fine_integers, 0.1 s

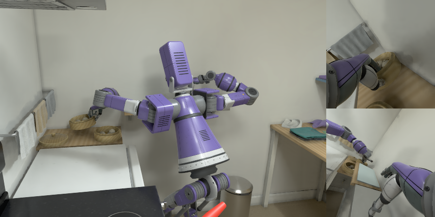R 353 -198 293, 31 35 -88, 59 66 47, 96, tips 15 -12 123, 21 106 124, 4 106 125, -13 107 122. L 618 359 103, 11 19 -97, -48 -85 -22, 6, tips 15 -39 123, 23 -60 126, 6 -60 126, -10 -42 56. Base. Camera -1124 892 724, 81 -51 -29, -53 -85 2
35296,-19847,29257,10410,27005,6699,9600,1496,-1198,12308,2111,10565,12424,395,10619,12530,-1255,10669,12163,61798,35913,10308,-28260,7463,-834,628,1528,-3859,12322,2312,-5970,12563,583,-6002,12578,-983,-4250,5609,0,0,0

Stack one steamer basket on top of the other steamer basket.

35291,-19841,29381,10399,26987,6708,9600,1493,-1193,12310,2112,10562,12425,393,10616,12531,-1256,10666,12164,61756,35833,11111,-28200,7471,-881,0,1841,-6633,10964,2045,-4196,11840,513,-4382,11740,-981,-4221,5581,-6,-2,0
